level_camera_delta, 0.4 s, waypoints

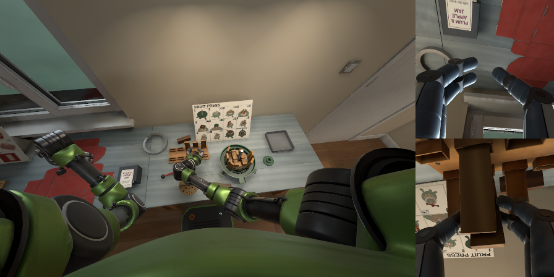R -84 850 420, -3 55 84, -100 0 -4, 27, tips 0 -23 145, 12 24 147, -12 19 146. L -598 636 256, -3 98 17, -99 0 -17, 19, tips 0 19 145, 12 -18 147, -12 -18 147. Base. Head -6 59. Camera 950, 0 86 51, 100 0 0

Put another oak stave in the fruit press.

R500490500480497498484t500513496i500487496m500493497 L500501500500501500501t500499500i500500500m500502500 B500500500
